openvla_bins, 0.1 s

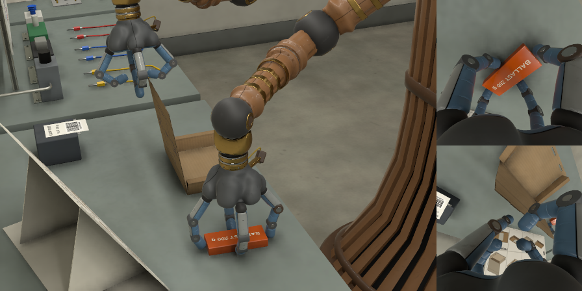R -195 -135 1588, 10 94 33, 27 29 -92, 14, tips 0 0 179, 34 0 132, 0 34 132, -34 0 132. L 38 195 1377, 4 88 48, 98 -13 16, 130, tips 0 75 179, 38 0 179, 0 -75 179, -38 0 179. Base. Camera 847, -4 -88 -47

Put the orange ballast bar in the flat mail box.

128 128 128 128 128 128 19 128 128 128 128 128 128 128 128 128 128 128 128 128 128 128 128 128 128 169 128 128 128 126 128 128 128 128 128 130 128 128 128 128 128
